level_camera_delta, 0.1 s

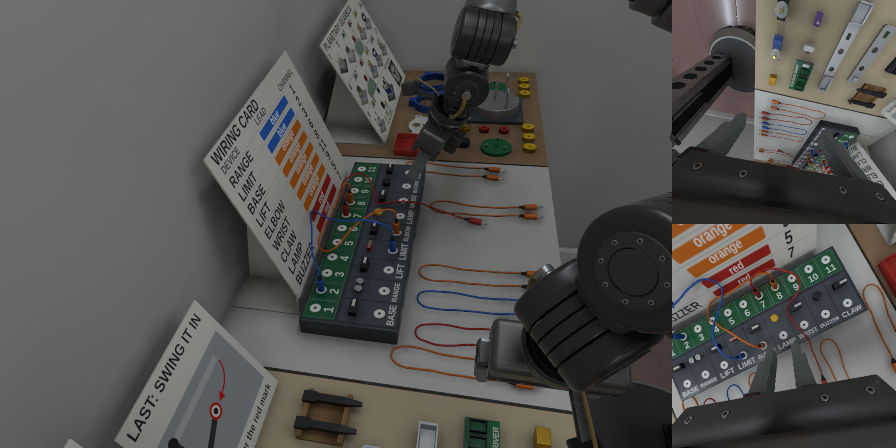R 111 582 877, -35 92 18, 46 0 89, 21. L 172 495 339, 10 91 41, -97 0 23, 100. Base. Camera 739, -5 63 78, 100 8 0

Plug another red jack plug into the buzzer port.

R529511504490499482500 L500500500 B500500500
